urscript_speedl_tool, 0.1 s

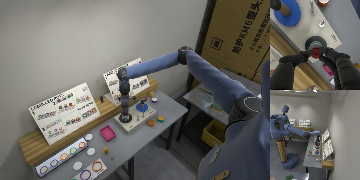R -76 1012 905, -1 100 1, -2 1 -100, 20, tips 0 -21 177, 15 21 178, -15 23 178. Base. Camera 1155, 0 66 75, 100 0 0

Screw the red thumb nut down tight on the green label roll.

speedl(in_tool([0.003, -0.002, 0.004, 0.02, -0.01, 1.78]), a=5)
rq_move(247)
set_thumb([0.000, 0.000, 0.000])
set_index([0.000, 0.000, 0.000])
set_middle([0.000, 0.000, 0.000])
set_base([0.000, 0.000, 0.00])
